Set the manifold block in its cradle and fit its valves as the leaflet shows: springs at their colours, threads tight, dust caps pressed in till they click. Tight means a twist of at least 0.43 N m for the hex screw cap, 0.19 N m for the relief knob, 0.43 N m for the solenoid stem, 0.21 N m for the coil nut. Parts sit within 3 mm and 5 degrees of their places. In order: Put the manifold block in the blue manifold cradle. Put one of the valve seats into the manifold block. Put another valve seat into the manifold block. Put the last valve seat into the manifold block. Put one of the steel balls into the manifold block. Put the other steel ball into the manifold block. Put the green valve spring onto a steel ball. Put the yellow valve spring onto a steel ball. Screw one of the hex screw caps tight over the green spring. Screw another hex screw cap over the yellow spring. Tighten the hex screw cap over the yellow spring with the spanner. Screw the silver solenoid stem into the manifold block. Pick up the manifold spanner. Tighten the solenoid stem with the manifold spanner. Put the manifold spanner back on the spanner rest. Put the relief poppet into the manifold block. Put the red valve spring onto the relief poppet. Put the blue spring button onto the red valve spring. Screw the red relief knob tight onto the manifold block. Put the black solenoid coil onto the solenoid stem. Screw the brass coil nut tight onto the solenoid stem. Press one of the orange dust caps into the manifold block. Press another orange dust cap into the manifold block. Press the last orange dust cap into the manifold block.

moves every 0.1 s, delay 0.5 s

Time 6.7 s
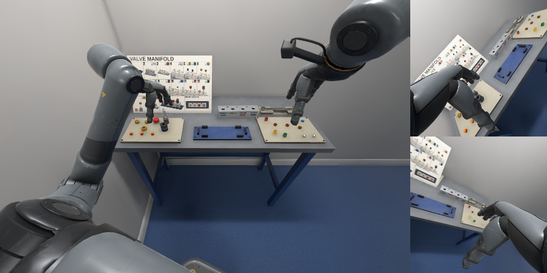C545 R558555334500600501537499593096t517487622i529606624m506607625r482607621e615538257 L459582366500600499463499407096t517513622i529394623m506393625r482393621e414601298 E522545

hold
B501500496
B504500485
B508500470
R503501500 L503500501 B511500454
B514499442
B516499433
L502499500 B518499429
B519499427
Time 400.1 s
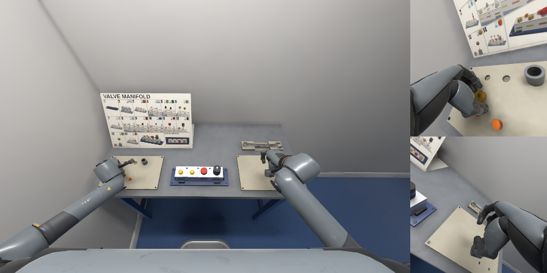C552 R567651328500600500499500600016t517524607i526569609m506544575r487540566e599608219 L390685338500600500568500427038t517481624i526425624m506426625r487460567e389599239 E500552

Lt501490497i500506498m500505498r500500498
Lt502483494i499508497m500508496r500500497
Lt502482495i499509498m500509497r500500497
Lt502482495i499510498m500509497r500500497
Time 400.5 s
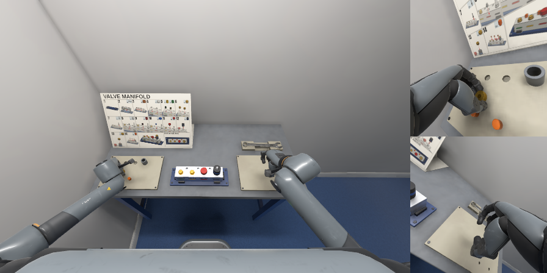C552 R567651328500600500499500600016t517524607i526569609m506544575r487540566e599608219 L390685338500600500568500427023t517475624i525434625m506435625r487460567e389599239 E500552

Li499510497r500500497
Lr500500497
L500499500r500500497
L500493500
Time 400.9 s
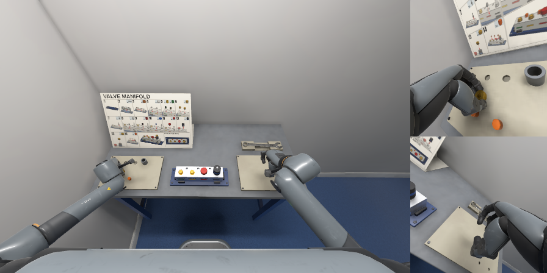C552 R567651328500600500499500600016t517524607i526569609m506544575r487540566e599608219 L390685338500600500568500427019t517471623i525435624m506437624r487460564e389599239 E500552

L500486500t501482495r500499497
L503476499
L509468498
L522465497r500499499
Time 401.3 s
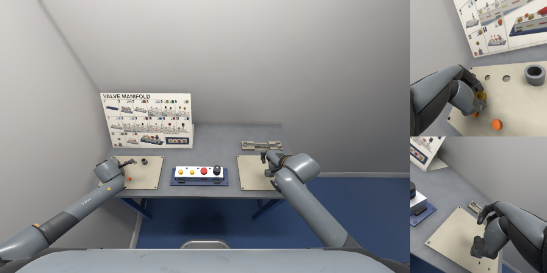C552 R567651328500600500499500600016t517524607i526569609m506544575r487540566e599608219 L390685338500600500568500427018t517472623i525436624m506437624r487460561e389599239 E500552

L535468495e496495498
L543473494e500501502
L548479494e506508504
L550482494e510513507
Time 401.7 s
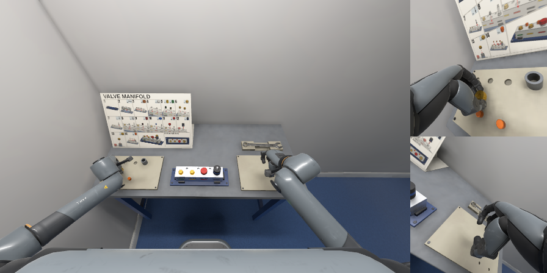C552 R567651328500600500499500600016t517524607i526569609m506544575r487540566e599608219 L391677338500600500568500427018t516472623i525436624m506437624r487459557e387597238 E500552

L550482494e512514509
L550482493e514516511
L550482494e516517514
L551485494e520519517
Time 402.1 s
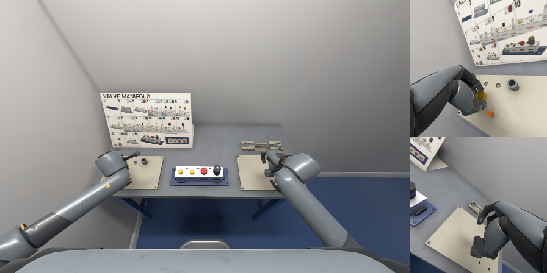C552 R567651328500600500499500600016t517524607i526569609m506544575r487540566e599608219 L406664335500600501568501427018t516472623i525436624m506437624r487458557e386594237 E500552

L551487495e523519519
L552491497e527519521
L553495498e531519523
L553497499e533517523
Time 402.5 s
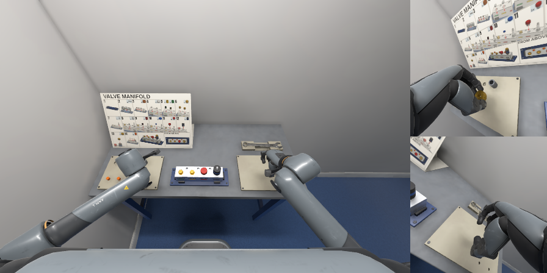C552 R567651328500600500499500600016t517524607i526569609m506544575r487540566e599607219 L428657333500600501568501427018t516472623i525436624m506437624r487458557e391600240 E500552

L553499500e535515523
L553500500e537513522
L553500500e539511521
L553500500499501499500e540508520
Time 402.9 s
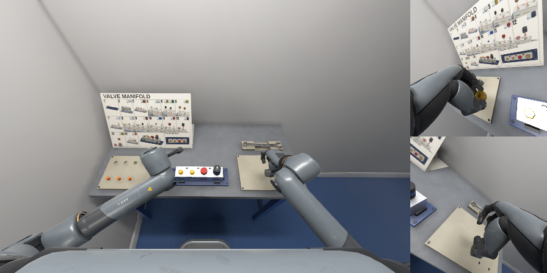C552 R567651328500600500499500600016t517524607i526569609m506544575r487540566e599608219 L450652331500600501568501427018t516472623i525436624m506437624r487458557e401609248 E500552

L552500500e541505518
L553500500e542502517
L553499500
L550499500
